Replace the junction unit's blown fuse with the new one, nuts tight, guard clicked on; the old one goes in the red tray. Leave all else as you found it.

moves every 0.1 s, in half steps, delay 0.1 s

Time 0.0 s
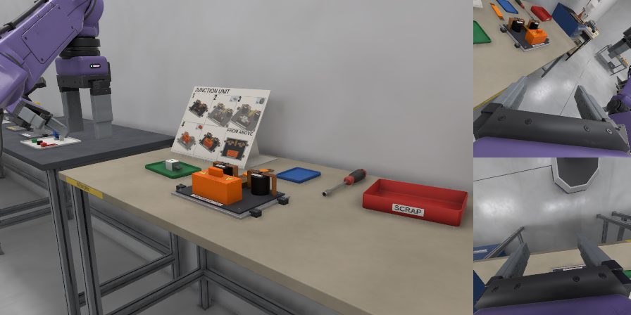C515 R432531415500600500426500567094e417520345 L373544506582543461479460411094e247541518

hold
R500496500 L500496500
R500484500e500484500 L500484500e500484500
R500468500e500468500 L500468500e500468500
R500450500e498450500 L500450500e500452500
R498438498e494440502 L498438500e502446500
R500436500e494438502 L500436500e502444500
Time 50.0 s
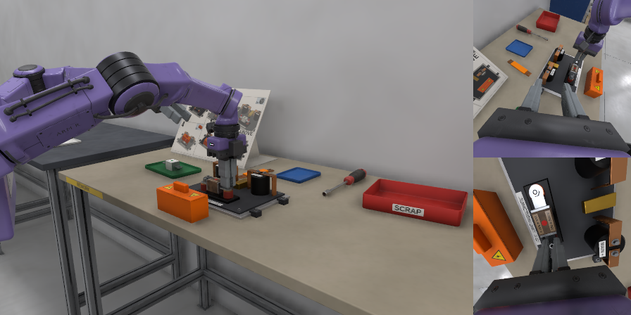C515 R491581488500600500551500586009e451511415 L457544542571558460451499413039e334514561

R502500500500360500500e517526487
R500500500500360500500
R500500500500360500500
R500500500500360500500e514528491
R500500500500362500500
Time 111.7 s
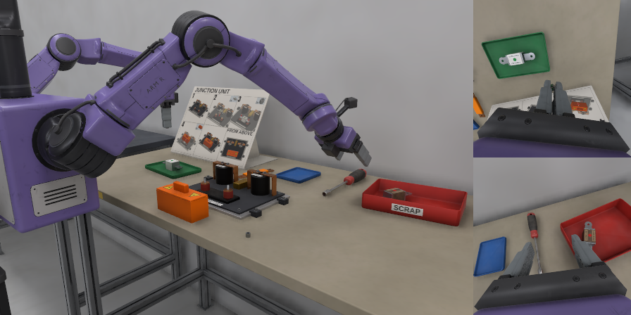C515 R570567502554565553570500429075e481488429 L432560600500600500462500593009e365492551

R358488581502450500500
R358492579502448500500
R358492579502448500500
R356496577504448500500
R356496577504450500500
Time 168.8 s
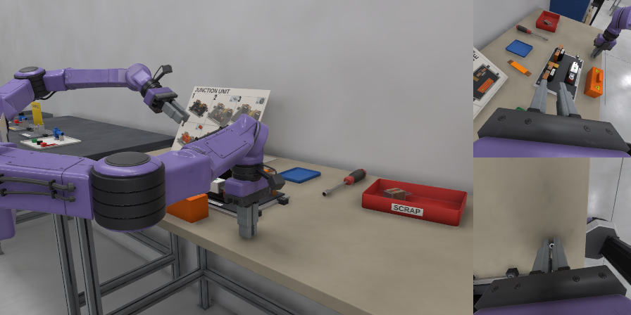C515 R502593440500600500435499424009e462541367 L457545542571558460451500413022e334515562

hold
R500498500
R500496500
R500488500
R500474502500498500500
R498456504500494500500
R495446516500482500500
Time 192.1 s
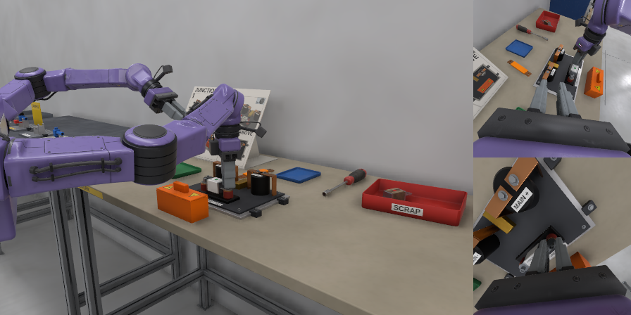C515 R491581488500600500552500415017e458541412 L457545542571558460451500413022e334516561

R500500500500382500500e496522508
R500500500500430500500
hold
R498500500
R498500500500500500500
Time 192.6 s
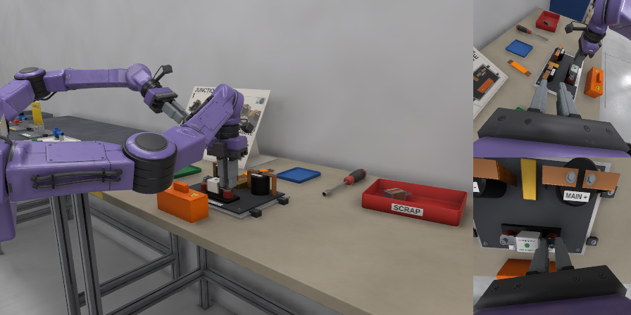C515 R491581488500600500588500453017e458544412 L457545542571558460451500413022e334516561

hold
hold
R498500500500500500483
hold
hold
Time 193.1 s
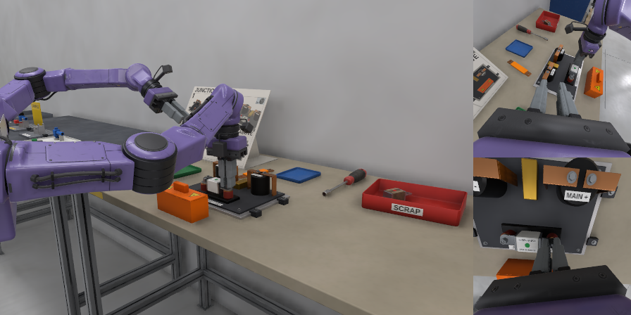C515 R491581488501600500588499453009e458544412 L457545542571558460451500413022e334516561

hold
R500500500500526500500
R500500500500572500500e502488498
R500500500500616500500
R500500500500638500500e502482494
R500500500500642500500
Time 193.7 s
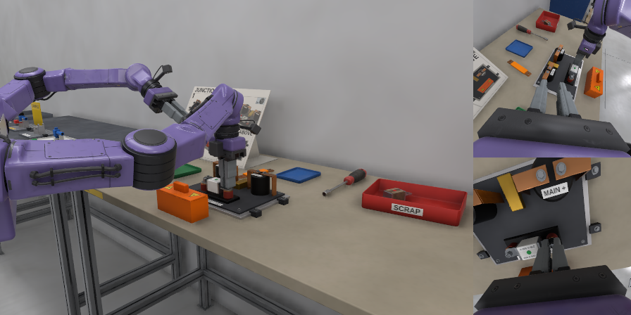C515 R491581488500600500549500413009e458541412 L457544542571558460451500413022e334516561

R500500500500642500500
R498500500500642500500e504474494
R498500500500644500500
R498500500500644500500e502478498
R498500500500644500500
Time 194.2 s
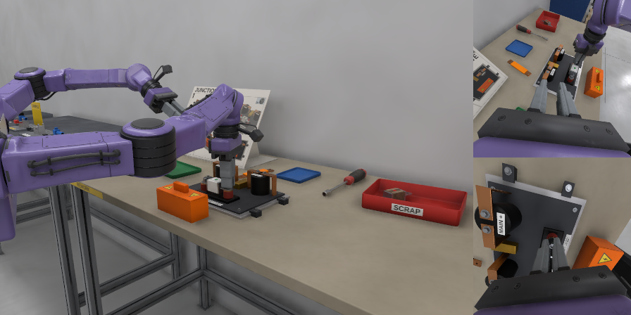C515 R491581488500600500446500416009e459535410 L457545542571558460451500413022e334516561

R500500500500644500500e500482500
R500500500500642500500
R500500500500642500500
R500500502500644500500e496474498
R500500502500644500500
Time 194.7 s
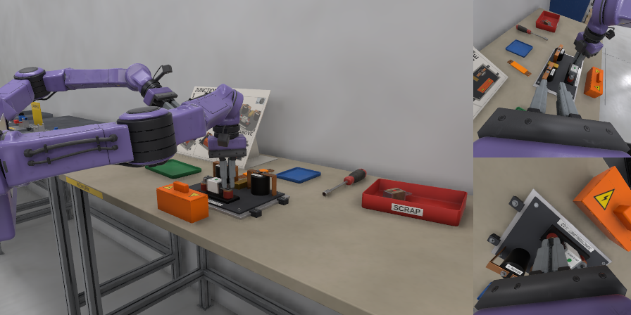C515 R490581487500600500400500509009e459529410 L457544542571558460451500413022e334516561

R500500502500644500500e496478500
R500500502500642500500
R500500500500644500500e496474500
R500500500500644500500
R500500500500644500500e494474502
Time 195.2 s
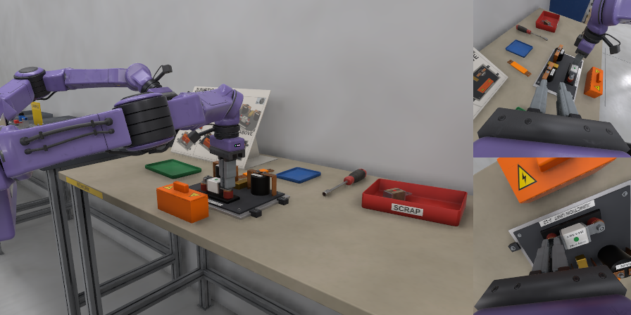C515 R490581488500600500462500593009e458524410 L457545542571558460451500413022e334515561

R500500500500642500500
R500500500500642500500e492474504
R500500500500644498500
R500500500500644498500e490474507
R500500500500618498500
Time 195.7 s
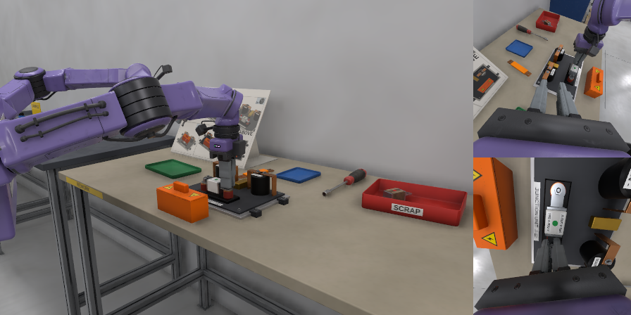C515 R490581488500600500565500576009e456517412 L457545542571558460451500413022e334515561

R500500500500570500500
hold
hold
hold
R500500500500500500510
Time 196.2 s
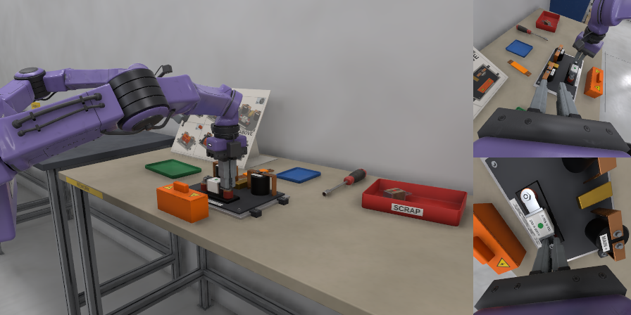C515 R490581488500600500585500553009e455516412 L457544542571558460451500413022e334516561

R500500500500500500508
hold
hold
R500498500500492500500
R500498500500452500500
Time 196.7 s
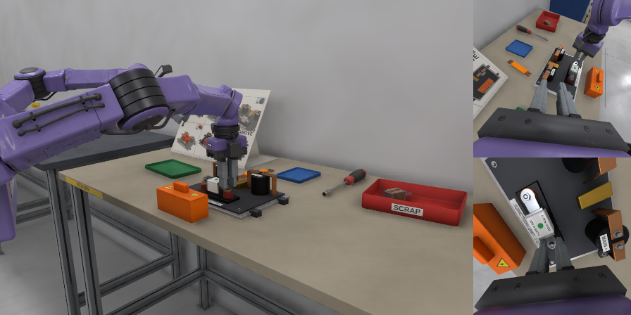C515 R490581488500600500584500554017e455516412 L457545542571558460451500413022e334516561

R500500500500406500500e510522493
R500500498500370500500
R502500498500358500500
R502500498500356500500e510530493
R500500500500356500500
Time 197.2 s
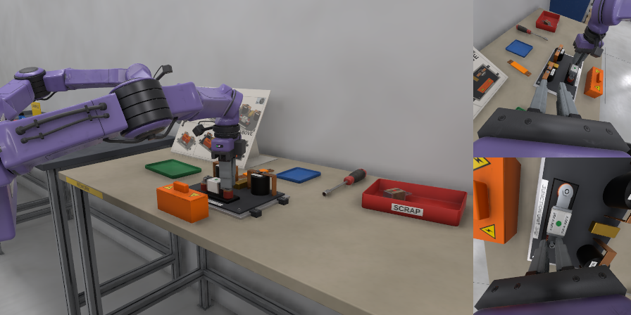C515 R491581488500600500512500599017e457521411 L457545542571558460451500413022e334516561

R498500500500358500500e510534497
R496500502500356500500
R496500500500356500500e506530498
R498500500500356500500
R500500500500358500500e504530498
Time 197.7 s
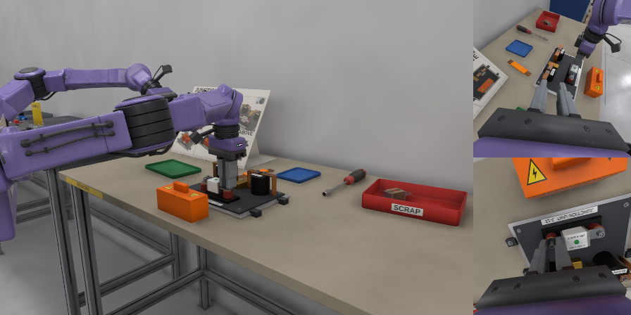C515 R490581488500600500418500557017e459527410 L457545542571558460451500413022e334516561

R500500500500358500500
R498500500500356500500e504530504
R496500500500356500500
R496500500500356500500e502530506
R500500500500356500500
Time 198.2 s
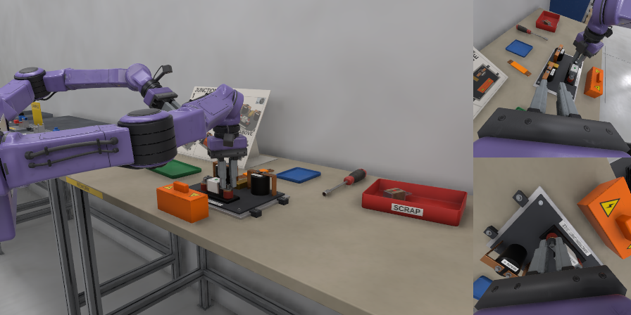C515 R490581488500600500411500454017e459533410 L457544542571558460451500413022e334516561

R500502500500356500500e500530504
R502500500500356500500
R500500500500358500500e498528504 Le500498500
R500500500500358498500
R500500500500356498500e498526506
